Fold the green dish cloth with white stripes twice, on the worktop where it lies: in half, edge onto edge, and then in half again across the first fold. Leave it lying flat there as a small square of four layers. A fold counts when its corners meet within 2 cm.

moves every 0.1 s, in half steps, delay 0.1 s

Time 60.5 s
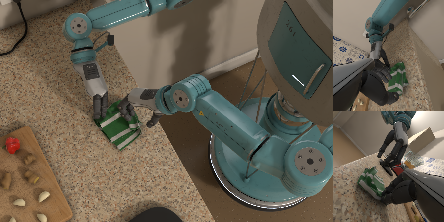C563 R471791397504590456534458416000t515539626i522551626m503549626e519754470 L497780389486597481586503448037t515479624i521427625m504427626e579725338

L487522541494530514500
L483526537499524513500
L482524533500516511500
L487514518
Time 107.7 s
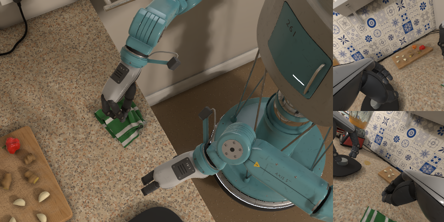C563 R487766383506596471424486436000t515542625i522551626m504550625e523761471 L508762343472595512582517554031t515476625i522430626m504430625e607726315

hold
hold
hold
hold
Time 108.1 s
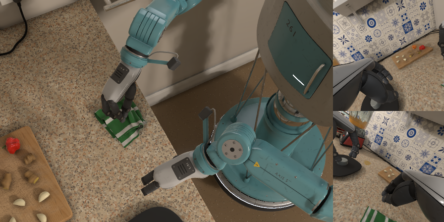C563 R487766383506596471424486436000t515542625i522552626m504550625e523761471 L508762343472595512582517554031t515476625i522430626m504430625e607726315

hold
hold
hold
hold
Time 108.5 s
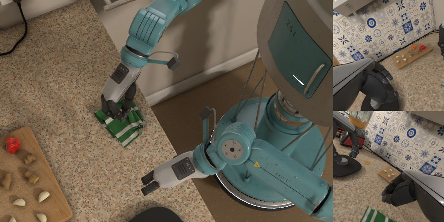C563 R487766383506596471424486436000t515542625i522552626m504550625e523761471 L508762343472595512582517554031t515476625i522430626m504430625e607726315

hold
hold
hold
Rt500503498
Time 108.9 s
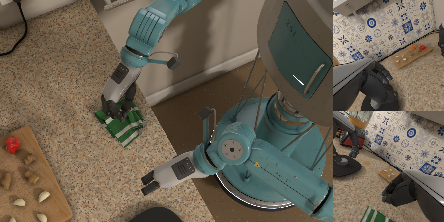C563 R487766383506596471424486436000t515542625i522552626m504550625e523761471 L508762343472595512582517554031t515476625i522430626m504430625e607726315

hold
Rt500504498
hold
R504506501507502501500t500497501i500504501m500506501
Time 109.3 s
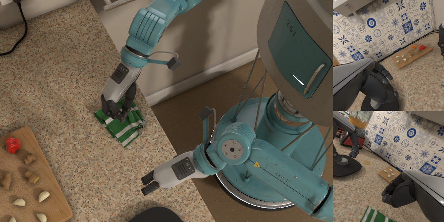C563 R487766383506596472424486436000t514542624i522552626m504550625e523761471 L508762343472595512582517554031t515476625i522430626m504430625e607726315

R510512504513506501500t500485501i500516501m500512500
R516520510518510504500t501478501i502523501m500520501
R518526513524512504500t500479500i500518500m500515500e493490496
R518534513527512504500t500487499i499511499m500514500e489482497
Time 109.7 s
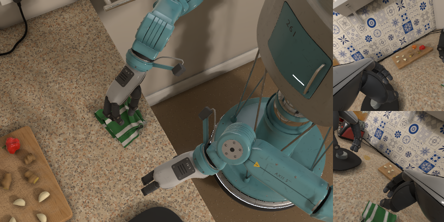C563 R490770385503599483421492440031t515524625i523571627m504567626e523760470 L509762343472595512582517554031t515476625i522430626m504430625e607726315

R518538513527512501500e493486493
R520544511527512501500t501499500e496488490
R520546511527510501500m500502500e494488489
R516540510521508501500e496490490
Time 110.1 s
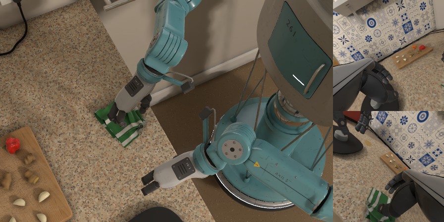C563 R494779389500600503416501446042t515518624i521575626m504575625e522757469 L509762343472595512582517554031t515476625i522430626m504430625e607726315

R510532507516506501500
R504518504508502500500
hold
hold
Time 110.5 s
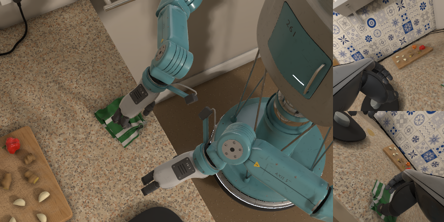C563 R495783390500599510415505448041t515519625i521575626m504575625e522757467 L509762343472595512582517554031t515476625i522430626m504430625e607726315

hold
R500516500500500497500
R499534499499502493500
R499538499
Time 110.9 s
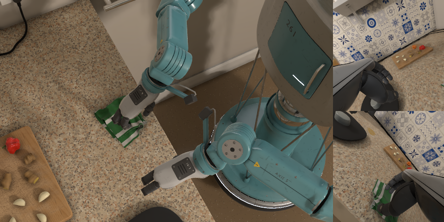C563 R495786390502599510414507449041t515519625i521575626m504575625e522758468 L509762343472595512582517554031t515476625i522430626m504430625e607726315

R500530500499500496500
R500518500
R499512501499500499500
hold
